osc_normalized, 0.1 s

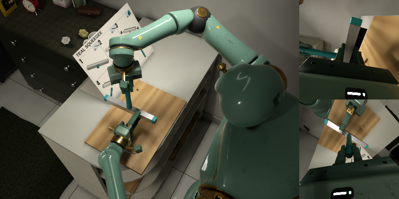R 519 -63 280, 0 1 -100, 70 71 1, 21. L 473 -46 145, 0 -100 -1, 0 1 -100, 25. Base. Camera 131 428 1090, 29 -49 -82, -88 -48 -2

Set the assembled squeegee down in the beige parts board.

[-0.002, 0.000, 0.000, -0.003, 0.009, -0.342, 0.73, 0.000, 0.000, 0.000, 0.000, 0.000, 0.000, 1.00, 0.000, 0.000, 0.000]
